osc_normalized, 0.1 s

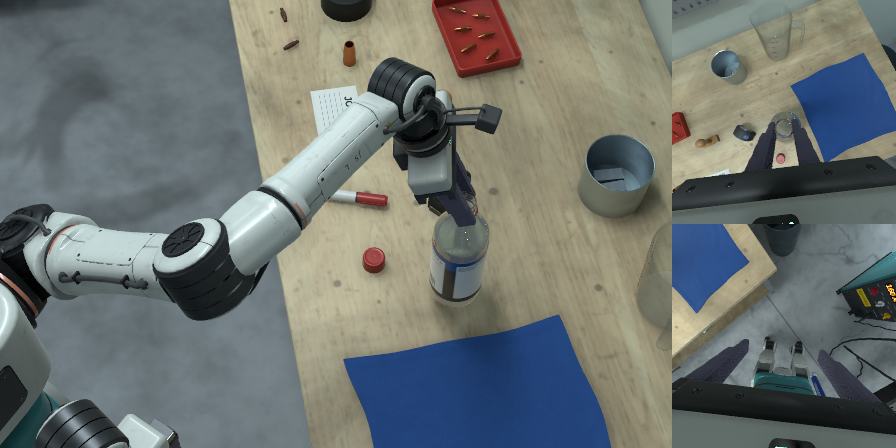R 371 42 1232, 0 0 -100, 0 -100 0, 128. L 434 616 1148, 30 18 -94, 52 -85 0, 29. Camera 734 -86 2396, -29 41 -87, 83 56 -2

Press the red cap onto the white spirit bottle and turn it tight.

[0.000, 0.000, 0.000, 0.000, 0.000, 0.000, -1.00, -0.009, -0.081, -0.009, -0.004, 0.004, -0.120, 0.64]
